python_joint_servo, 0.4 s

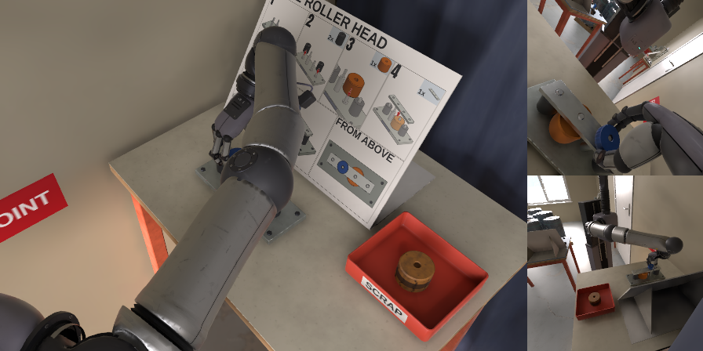R joints 103 20 66 39 -38 -110 -126, 539 -129 84, 0 0 -100, -84 55 0, 35, tips 13 15 105, 20 62 105, 6 63 105, -9 34 56. Torso joints 664. Base. Camera -60 -356 747, 64 19 -75, 28 -96 0
arm.servo_j([1.792, 0.343, 1.146, 0.686, -0.660, -1.927, -2.193])
arm.gripper.move(0.035)
arm.move_thumb(0.013, 0.015, 0.105)
arm.move_index(0.020, 0.062, 0.105)
arm.move_middle(0.006, 0.063, 0.105)
arm.move_ring(-0.009, 0.034, 0.056)
torso.move(0.664)
base.move(0.000, 0.000, 0.000)

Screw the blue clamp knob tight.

arm.servo_j([1.883, 0.666, 1.154, 1.150, -0.614, -1.411, -1.513])
arm.gripper.move(0.018)
arm.move_thumb(0.013, 0.026, 0.103)
arm.move_index(0.019, 0.056, 0.105)
arm.move_middle(0.005, 0.057, 0.104)
arm.move_ring(-0.009, 0.034, 0.054)
torso.move(0.666)
